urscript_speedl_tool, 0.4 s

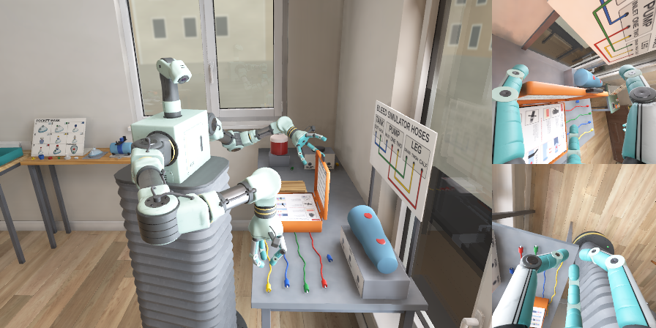R 38 589 781, 0 100 0, -96 0 28, 21, tips 0 -18 147, 16 9 147, -16 10 147. L 326 522 1506, 61 42 -67, 29 -91 -31, 142, tips 0 82 146, 72 -41 146, -71 -41 147. Base. Camera 828, -1 35 93, 100 3 0

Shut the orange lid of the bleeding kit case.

speedl(in_tool([0.000, 0.000, 0.000, 0.00, 0.00, 0.00]), a=5) # right
rq_move(218) # right
set_thumb([0.000, 0.000, 0.000]) # right
set_index([0.000, 0.000, 0.000]) # right
set_middle([0.000, 0.000, 0.000]) # right
speedl(in_tool([-0.082, -0.053, -0.068, 0.00, -0.09, 0.04]), a=5) # left
rq_move(0) # left
set_thumb([0.000, 0.000, 0.000]) # left
set_index([0.000, 0.000, 0.000]) # left
set_middle([0.000, 0.000, 0.000]) # left
set_base([0.000, 0.000, 0.000])
